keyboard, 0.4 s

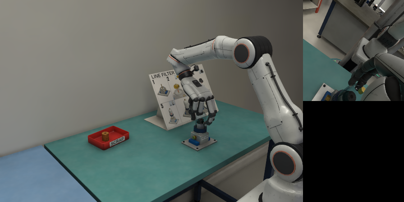R 221 494 1174, 0 100 -2, 63 -2 -77, 59, tips 21 27 176, 34 107 178, 9 107 178, -15 59 85, -31 56 78. Base. Camera 614, 0 33 94, 100 0 0

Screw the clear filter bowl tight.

> d2 s1 q48 ring 0 0 5 little 1 0 1
